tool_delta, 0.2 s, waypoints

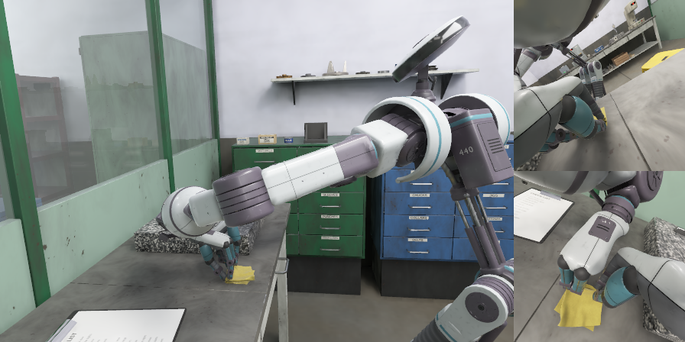R -106 517 1125, 18 95 -25, -96 23 17, 0, tips 22 48 153, 26 69 155, 9 56 78. L -116 531 1060, 29 95 -10, -94 31 17, 0, tips 22 -47 153, 25 -67 154, 9 -56 79. Camera 1401, -1 19 98, 100 4 0

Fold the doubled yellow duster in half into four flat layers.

R501505499498500500501t501514495i502487495m500500500 L501506499500500500501t501490497i501509497m500501501
